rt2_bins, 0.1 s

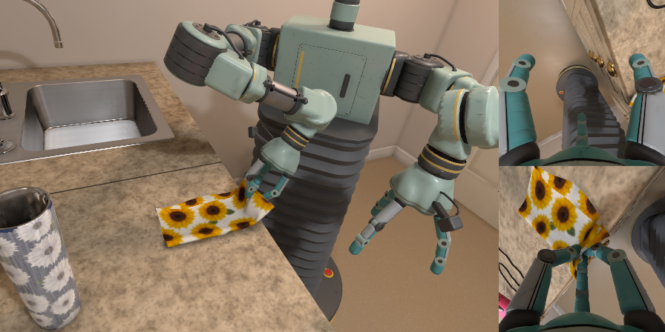R 363 -82 42, 38 -38 -84, -60 59 -54, 1, tips 0 -8 146, 7 5 145, -7 5 145. L 477 201 132, 13 -13 -98, 70 -69 18, 142, tips 0 82 147, 71 -41 146, -71 -41 147. Camera 947 63 547, -79 -22 -58, -33 94 10

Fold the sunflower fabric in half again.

0 133 122 135 138 138 128 255 128 128 128 128 128 128 128 128 128 128 128 128 128 128 128 0 128 128 128 128 128 128 128 128 128
